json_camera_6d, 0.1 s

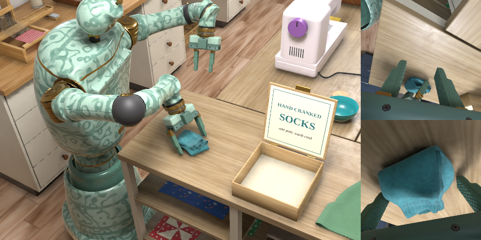R 39 74 1599, 40 87 29, 70 -50 52, 110. L 86 -196 1741, -6 96 27, 95 14 -29, 46. Base. Camera 1945, -8 -77 -63
{"right": {"position": [0.039, 0.074, 1.599], "rotation": [-0.593, 0.005, 0.805, 0.697, -0.497, 0.517], "gripper": 0.110}, "left": {"position": [0.086, -0.196, 1.741], "rotation": [0.314, -0.236, 0.920, 0.948, 0.139, -0.288], "gripper": 0.046}, "base": [0.000, 0.000, 0.000]}

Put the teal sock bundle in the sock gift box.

{"right": {"position": [0.040, 0.075, 1.598], "rotation": [-0.592, 0.005, 0.806, 0.697, -0.498, 0.516], "gripper": 0.070}, "left": {"position": [0.086, -0.195, 1.741], "rotation": [0.314, -0.236, 0.920, 0.948, 0.139, -0.287], "gripper": 0.046}, "base": [0.000, 0.000, 0.000]}
